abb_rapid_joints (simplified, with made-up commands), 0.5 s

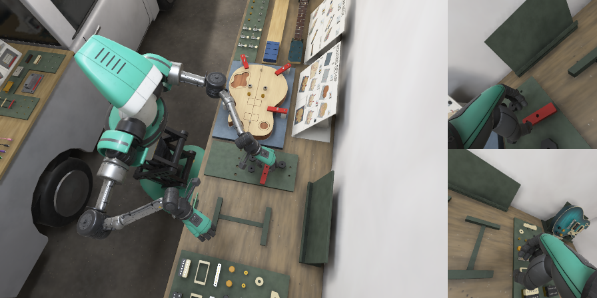R joints 114 92 -85 119 71 -86 51, 453 -416 207, 0 1 -100, 91 -42 -1, 28, tips 15 25 124, 21 68 125, 4 69 125, -12 69 122, -27 71 109. L joints 90 4 -81 65 48 -74 60, 634 -78 69, 0 0 -100, -100 6 0, 32, tips 15 -23 125, 24 -70 126, 6 -70 125, -10 -40 66, -22 -39 59. Torso joints 232. Base. Camera 649 -575 1303, -17 40 -90, 97 23 -8
T_ROB_R: MoveAbsJ [114.4,91.6,-85.0,119.4,71.4,-85.9,50.7], v10, fine, tool0;
T_ROB_R: g_MoveTo 27.9;
T_ROB_R: Set_thumb [15.2,25.5,124.1];
T_ROB_R: Set_index [21.3,68.1,125.4];
T_ROB_R: Set_middle [4.2,68.7,125.1];
T_ROB_R: Set_ring [-12.2,69.2,121.5];
T_ROB_R: Set_little [-27.1,71.1,108.7];
T_ROB_L: MoveAbsJ [89.8,3.9,-80.9,64.6,47.7,-74.0,59.5], v10, fine, tool0;
T_ROB_L: g_MoveTo 31.7;
T_ROB_L: Set_thumb [15.2,-23.3,124.8];
T_ROB_L: Set_index [24.1,-70.2,126.0];
T_ROB_L: Set_middle [6.5,-69.8,125.5];
T_ROB_L: Set_ring [-9.8,-39.8,65.9];
T_ROB_L: Set_little [-21.5,-39.4,59.1];
Set_torso [231.6];
Set_base [0.0,0.0,0.0];

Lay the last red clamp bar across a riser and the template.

T_ROB_R: MoveAbsJ [114.2,91.6,-85.2,119.5,71.3,-85.7,50.8], v10, fine, tool0;
T_ROB_R: g_MoveTo 28.1;
T_ROB_R: Set_thumb [15.2,25.4,124.9];
T_ROB_R: Set_index [20.5,68.2,125.4];
T_ROB_R: Set_middle [4.4,68.8,124.9];
T_ROB_R: Set_ring [-12.2,69.8,121.6];
T_ROB_R: Set_little [-27.6,71.6,108.7];
T_ROB_L: MoveAbsJ [87.7,4.2,-83.1,64.5,46.8,-70.8,60.2], v50, fine, tool0;
T_ROB_L: Set_thumb [15.4,-23.4,124.8];
T_ROB_L: Set_ring [-9.8,-39.7,65.8];
T_ROB_L: Set_little [-21.4,-39.4,59.1];
Set_torso [233.1];
Set_base [0.1,0.0,0.0];
